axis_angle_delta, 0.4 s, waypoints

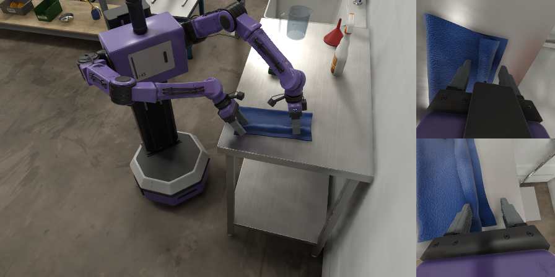R 554 201 933, 55 36 -76, 72 -66 21, 62. L 664 385 933, 31 0 -95, 78 -56 26, 62. Camera 1306 -314 1951, -58 27 -77, 48 88 -5

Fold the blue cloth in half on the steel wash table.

right position: 1.7 -1.1 0.4; rotation: -0.31 0.94 -0.17 0.7; gripper: 6.2
left position: 1.6 -1.1 0.2; rotation: 0.09 0.99 0.13 0.4
